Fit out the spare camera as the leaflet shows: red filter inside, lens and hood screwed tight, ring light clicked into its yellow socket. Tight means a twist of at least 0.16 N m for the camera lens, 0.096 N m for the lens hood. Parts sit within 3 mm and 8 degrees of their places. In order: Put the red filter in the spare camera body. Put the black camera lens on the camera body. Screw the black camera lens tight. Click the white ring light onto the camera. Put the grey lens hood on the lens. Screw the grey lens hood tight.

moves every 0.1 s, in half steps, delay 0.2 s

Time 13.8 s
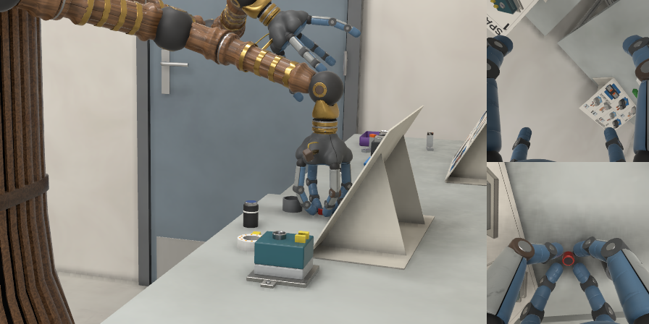C512 R549622721500600500465500594025t500479679i523500679m500523679r477500679e455519756 L554542780576564486438577514195t500610679i610500679m500390679r390500679e474529884

Rt500508495i489500493m500488493r511500493
Rt500511495i487500493m500486493r513500493
hold
hold
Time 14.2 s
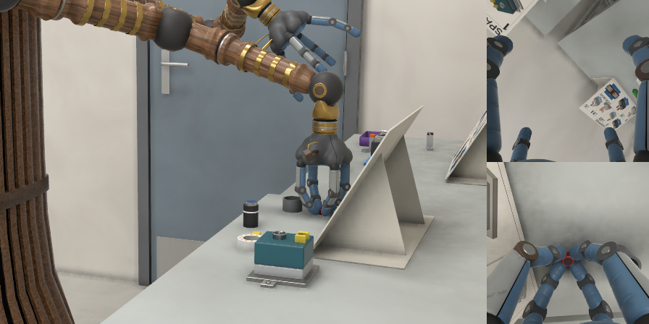C512 R549622721500600500465500594015t500483678i517500678m500517678r483500678e455519756 L554542780576564486438577514195t500610679i610500679m500390679r390500679e474529884

R496476499
R497452496
R499430486502500491500
R496422470503500483500
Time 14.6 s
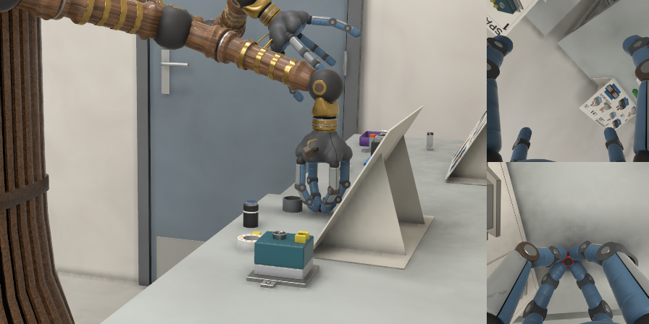C512 R549619721501600500465500594014t500484678i517500678m500517678r483500678e455518757 L554542780576564486438577514195t500610679i610500679m500390679r390500679e474529884

R497432444502500471500e482470530
R498452419502500459500e477488529
R495466407500500451500
R494472409498500449500e482500520
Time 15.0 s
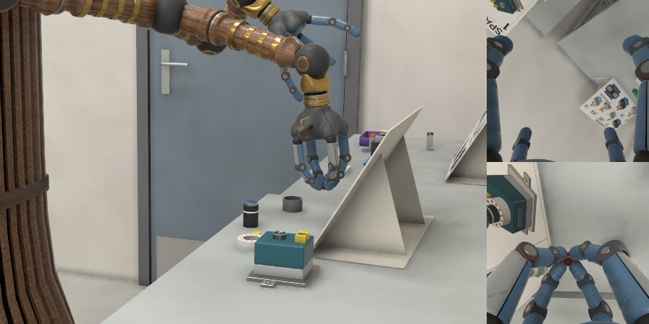C512 R550604712518598502465505594013t500484678i517500678m500517678r483500678e452509764 L554542780576564486438577514195t500610679i610500679m500390679r390500679e474529884

R492476410494500448500e486510513
R488478409492502451500e496506503
R483480406488502453500m501487493e505512493
R477476398486504462500e505534487
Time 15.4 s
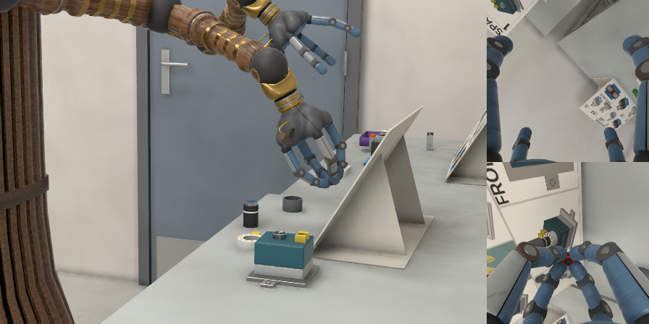C512 R550598692554584500469520593013t500484678i517500678m500517678r483500678e448509768 L554542780576564486438577515195t500610679i610500679m500390679r390500679e474529884

R472474391485506475500e508552478
R468474390485504489500e518542468
R464476391485504499500e525530462
R458478392486506503500e527524460
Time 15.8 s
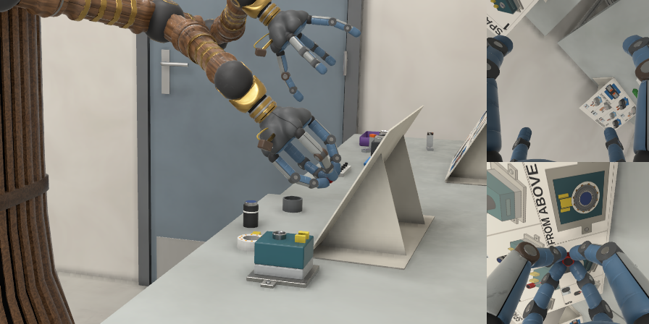C512 R546591669572569491478535591013t500484678i517500678m500517678r484500678e449514766 L554542780576564486438577515195t500610679i610500679m500390679r390500679e474529884

R454480393487506505500e528522456
R458486402492504522500e535520442
R462486412502502540500e544522424
R464488415509502553500e550526404
